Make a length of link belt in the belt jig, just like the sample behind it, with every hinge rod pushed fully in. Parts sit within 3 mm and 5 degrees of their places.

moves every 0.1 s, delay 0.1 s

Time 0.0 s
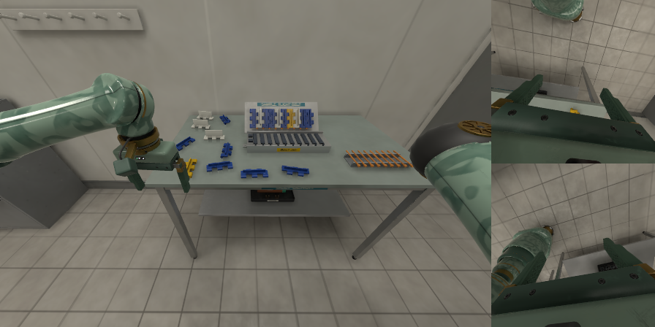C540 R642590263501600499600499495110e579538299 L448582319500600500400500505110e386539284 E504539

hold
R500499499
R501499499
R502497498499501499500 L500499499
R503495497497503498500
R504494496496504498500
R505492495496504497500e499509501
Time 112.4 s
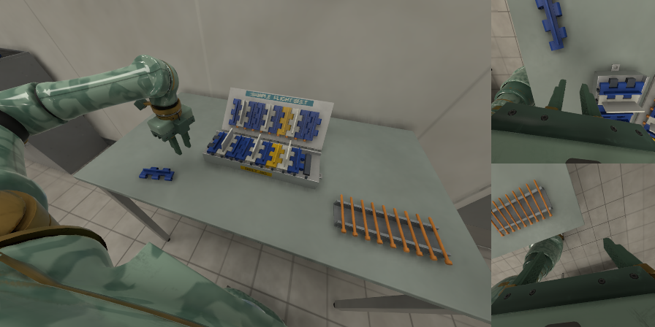C550 R638565248500600500591500458110e631534181 L447595343498600501549500587028e389544306 E526549

L446516498499478499500
L448517498500479499500
L454517498500482499500
L469519499500488500500
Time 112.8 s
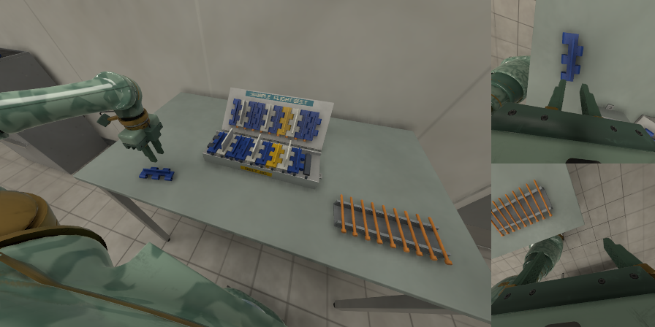C550 R638565248500600500591500458110e631534181 L423602341500600500519500598028e377539289 E526549

L485521500500494500500
L495513500
L499504500
hold
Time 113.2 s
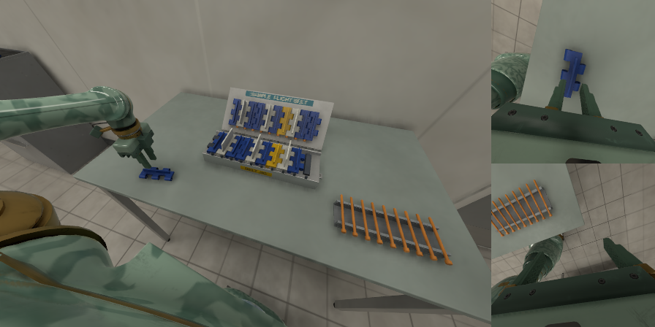C550 R638565248500600500591500458110e631534181 L417609341500600500510500599028e375538284 E526549

hold
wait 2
L501499499
hold
hold
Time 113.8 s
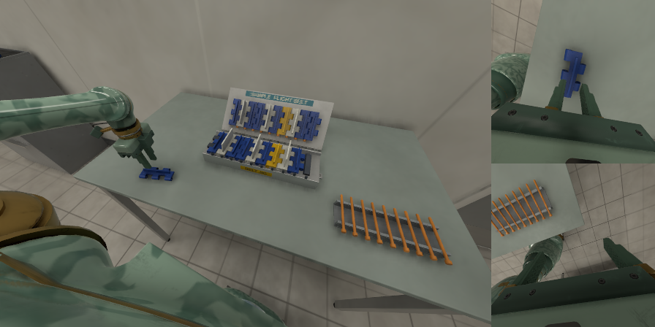C550 R638565248500600500591500458110e631534181 L417609341500600500510500599028e375538285 E526549

L500500500
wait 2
L501507499
L501515498500499500500
L501518498
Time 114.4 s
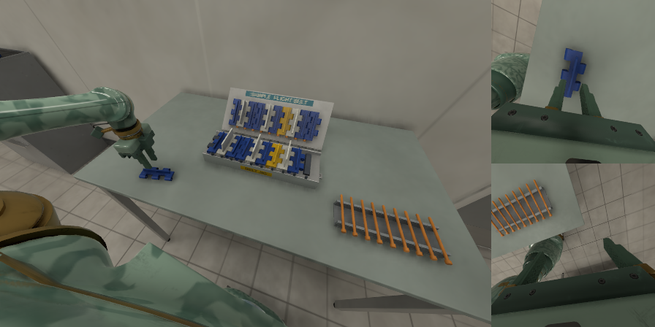C550 R638565249500600500591500458110e631534181 L417610341500600500510500599028e375538285 E526549

L501518498
L501517499
L501514500
L500508500
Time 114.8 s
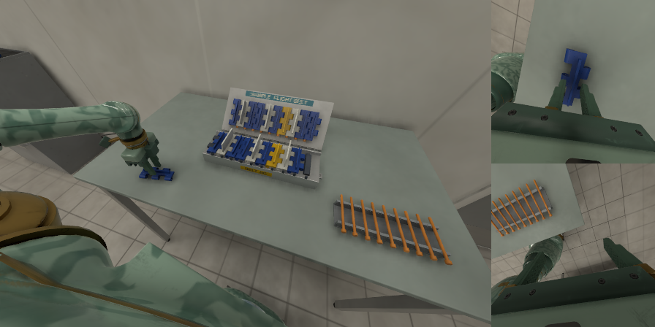C550 R638565248500600500591500458110e631534181 L418618340500600500510500600028e376539287 E526549

hold
hold
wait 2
L500499500500500500472
hold
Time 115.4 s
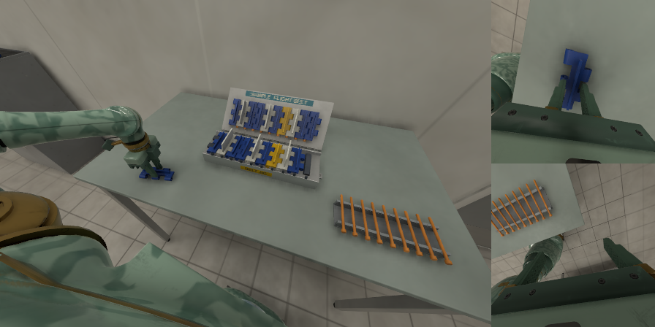C550 R638565248500600500591500458110e631534181 L418620340500600500510500600028e376540287 E526549

hold
hold
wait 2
L500488499
L502476499500501500500
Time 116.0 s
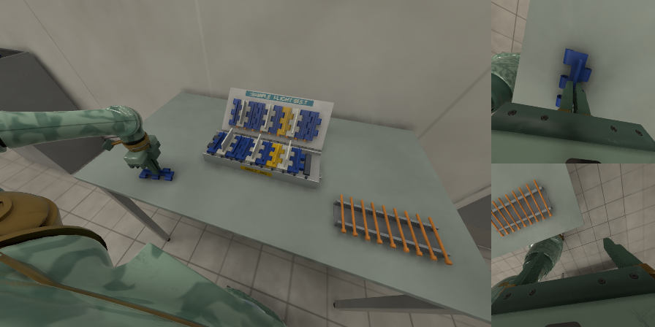C550 R638565248500600500591500458110e631534181 L418620340500600500510500600004e376540287 E526549

L512467499500505500500
L525463500500510500500
L538465501500515501500
L547469500499518501500
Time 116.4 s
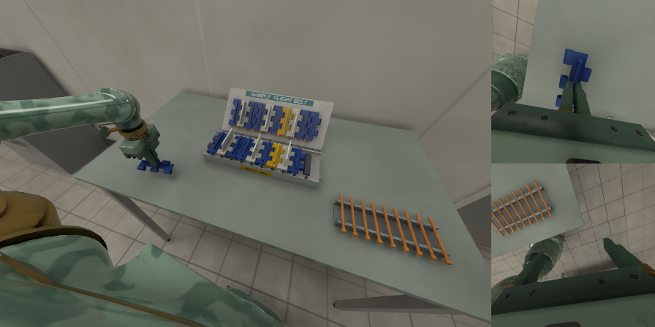C550 R638565249500600500591500458110e631534181 L423607341500600501517499599004e376539287 E526549

L551470500499519500500
L552470501500519499500e528507537
L551471501500519500500e531502537
L551473500500519500500
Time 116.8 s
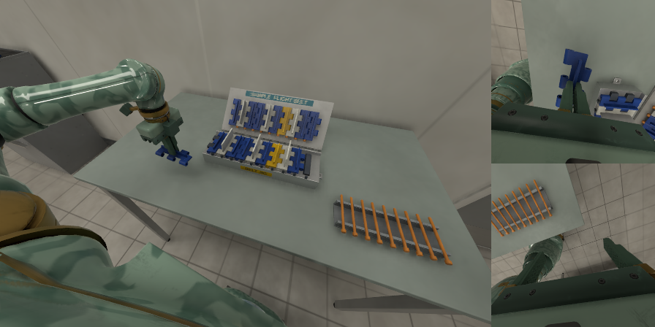C550 R638565249500600500591500458110e631534181 L445594341500600500544500590004e385543301 E526549

L553479500500520500500
L556486501500521500500
L558492500500522499500
L558497500500522499500
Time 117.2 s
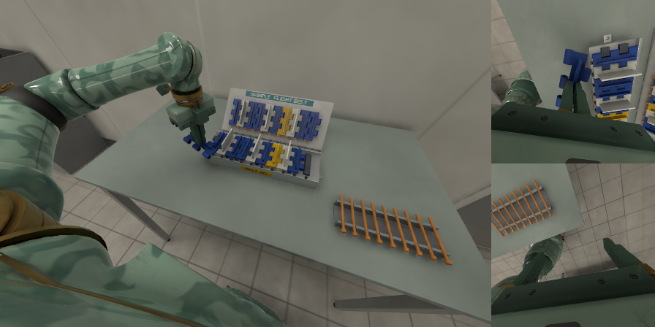C550 R638565249500600500591500458110e631534181 L469584342499600500569501572004e403543318 E526549

L558499500501522499500
L559500501501522499500
L559501501501522499500
L559502501500522499500
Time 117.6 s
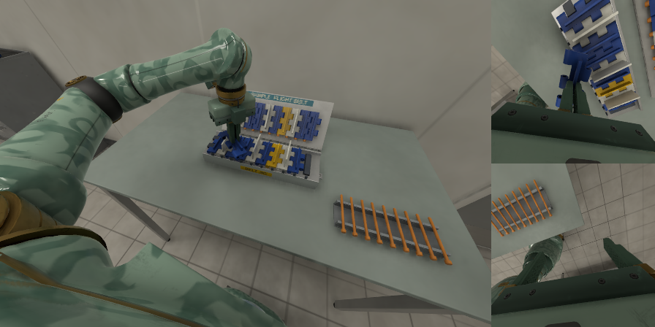C550 R638565249500600500591500458110e631534181 L491584343499600500587501549004e426544328 E526549

L558502501500522499500
L558502501501521499500
L559503501501521499500e560512493
L558506501501522499500
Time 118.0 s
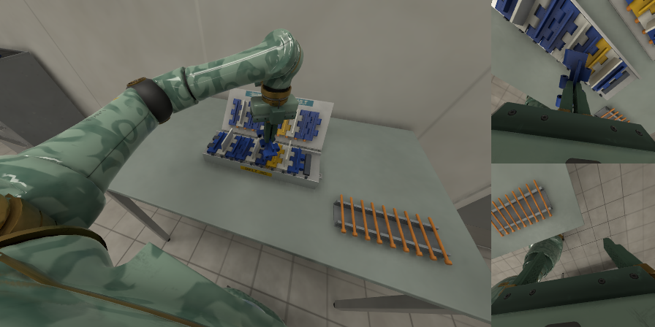C550 R638565249500600500591500458110e631534181 L520584344499600499599501513004e452546331 E526549

L556513501501521499500
L552520501501519498500
L543529501501516498500
L532534501501512499500
